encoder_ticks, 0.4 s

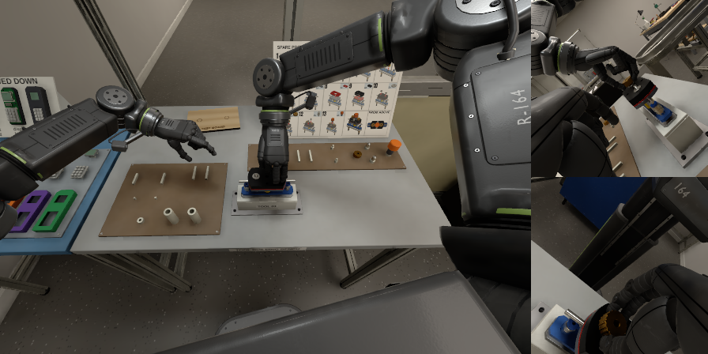R joints 117 24 -133 94 150 -79 -126, 419 -116 136, 0 0 -100, -97 24 0, 18, tips 12 23 104, 20 55 106, 5 54 105, -8 33 49, -17 32 46. L joints 78 34 -85 71 144 -73 -87, 518 62 133, -15 -40 -90, 32 84 -43, 46, tips 12 1 103, 13 -79 103, 5 -36 62, -8 -33 55, -18 -32 50. Torso joints 739. Base. Head -13 53. Camera 127 -16 535, 58 -14 -80, -23 -97 0
3381,2327,533,3117,3759,1148,617,18,12,23,104,20,55,106,5,54,105,-8,33,49,-17,32,46,2940,2440,1079,2860,3687,1212,1059,46,12,1,103,13,-79,103,5,-36,62,-8,-33,55,-18,-32,50,739,0,0,2048,1899,2655

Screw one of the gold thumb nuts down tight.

3328,2547,647,3258,3649,1384,1110,3,15,43,97,18,44,102,5,46,102,-8,33,50,-17,32,46,2939,2440,1079,2859,3687,1212,1059,46,12,1,102,13,-79,103,5,-36,62,-8,-33,54,-18,-32,50,740,0,0,2048,1900,2654
